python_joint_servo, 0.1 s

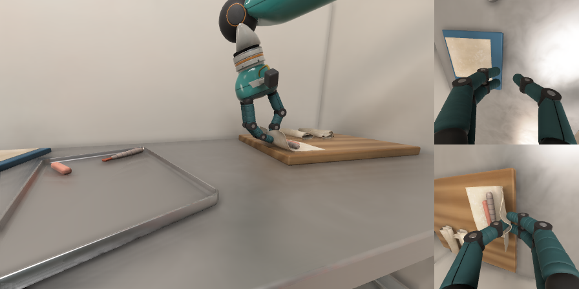R joints 133 67 -105 102 100 -91 -26, 510 -259 897, -3 -35 -94, 9 93 -35, 0, tips 0 -3 145, 12 8 146, -12 8 146. L joints 116 92 -79 113 97 -82 48, 507 308 936, 19 0 -98, -98 1 -19, 21, tips 0 20 145, 12 -19 146, -12 -18 147. Torso joints 378. Base. Head -18 12. Camera 183 -29 955, 93 -30 -21, -31 -95 0
right.servo_j([2.326, 1.163, -1.840, 1.789, 1.738, -1.584, -0.450])
right.gripper.move(0.000)
right.move_thumb(0.000, -0.003, 0.145)
right.move_index(0.012, 0.008, 0.146)
right.move_middle(-0.012, 0.008, 0.146)
left.servo_j([2.024, 1.610, -1.373, 1.979, 1.694, -1.423, 0.830])
left.gripper.move(0.021)
left.move_thumb(0.000, 0.020, 0.145)
left.move_index(0.012, -0.019, 0.146)
left.move_middle(-0.012, -0.018, 0.147)
torso.move(0.378)
base.move(0.000, 0.000, 0.000)
head.move(-0.313, 0.209)

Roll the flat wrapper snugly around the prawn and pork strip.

right.servo_j([2.322, 1.088, -1.862, 1.765, 1.717, -1.631, -0.407])
right.move_thumb(0.000, 0.000, 0.142)
right.move_index(0.012, 0.005, 0.145)
right.move_middle(-0.012, 0.005, 0.145)
left.gripper.move(0.022)
left.move_middle(-0.012, -0.018, 0.146)
